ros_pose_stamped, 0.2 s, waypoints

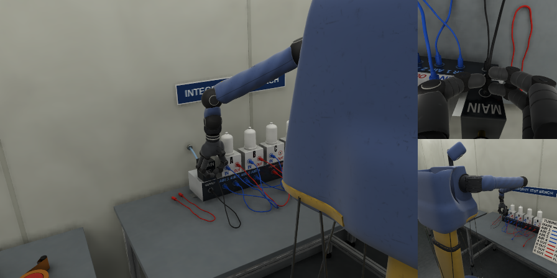R 810 -66 142, 12 -1 -99, 8 100 0, 4, tips 0 -15 159, 15 11 159, -15 13 161. Base. Camera -361 719 799, 79 -52 -32, -57 -82 -6
pose: {position: {x: 0.8097, y: -0.0656, z: 0.1425}, orientation: {x: 0.041, y: 0.997, z: 0.000, w: 0.059}}
gripper: {position: 0.0042}
thumb: {thumb_x: 0.0000, thumb_y: -0.0146, thumb_z: 0.1590}
index: {index_x: 0.0152, index_y: 0.0111, index_z: 0.1589}
middle: {middle_x: -0.0152, middle_y: 0.0130, middle_z: 0.1608}
base: {forward: 0.0000, left: 0.0000, turn_left: 0.000}

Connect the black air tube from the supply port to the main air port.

pose: {position: {x: 0.8150, y: -0.0663, z: 0.1431}, orientation: {x: 0.041, y: 0.997, z: 0.000, w: 0.059}}
gripper: {position: 0.0000}
thumb: {thumb_x: 0.0000, thumb_y: 0.0052, thumb_z: 0.1458}
index: {index_x: 0.0152, index_y: -0.0022, index_z: 0.1515}
middle: {middle_x: -0.0152, middle_y: -0.0045, middle_z: 0.1511}
